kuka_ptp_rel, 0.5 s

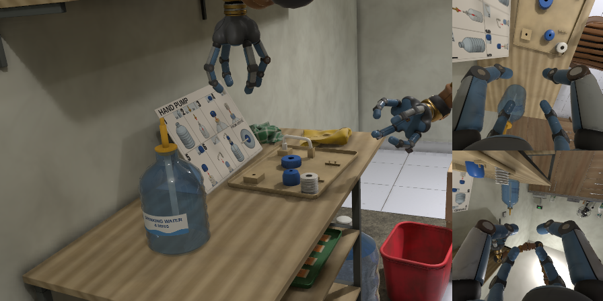R joints -31 -22 24 65 115 -80 172, 323 -59 164, 28 96 3, -76 20 62, 60, tips 0 -40 179, 40 0 179, 0 39 179, -40 0 179. L joints 55 49 -93 103 46 -95 107, 630 222 345, 5 2 -100, -49 -87 -4, 92, tips 0 56 179, 55 0 179, 0 -56 179, -56 0 179. Torso joints 726. Camera -125 1329 615, 56 -76 -32, -82 -56 -10

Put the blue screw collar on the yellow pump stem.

R: PTP_REL {A1 -0.03, A2 0.12, A3 0.06, A4 -0.29, A5 -0.02, A6 -0.10, A7 -0.17}
L: PTP_REL {A1 -11.86, A2 -4.50, A3 4.66, A4 -5.62, A5 -3.13, A6 -1.23, A7 15.16}
L: GRIP(91.5)
SET_torso({t1 1.1})
